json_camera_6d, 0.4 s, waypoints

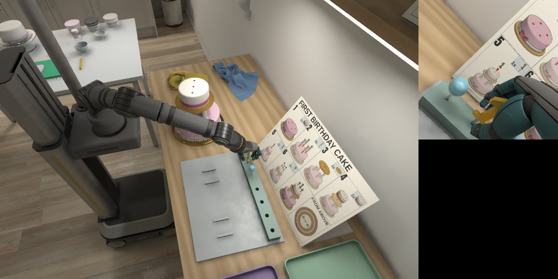R 152 71 987, 4 63 77, 98 -18 10, 25, tips 12 20 105, 20 59 106, 5 58 105. Base. Camera 882, -4 -63 -77
{"arm": {"position": [0.152, 0.071, 0.987], "rotation": [-0.201, -0.752, 0.628, 0.979, -0.181, 0.097], "gripper": 0.025, "thumb": [0.012, 0.020, 0.105], "index": [0.020, 0.059, 0.106], "middle": [0.005, 0.058, 0.105]}, "base": [0.000, 0.000, 0.000]}

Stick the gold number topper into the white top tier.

{"arm": {"position": [0.152, 0.071, 0.987], "rotation": [-0.201, -0.752, 0.628, 0.979, -0.181, 0.096], "gripper": 0.013, "thumb": [0.013, 0.026, 0.105], "index": [0.020, 0.050, 0.105], "middle": [0.005, 0.053, 0.105]}, "base": [0.000, 0.000, 0.000]}
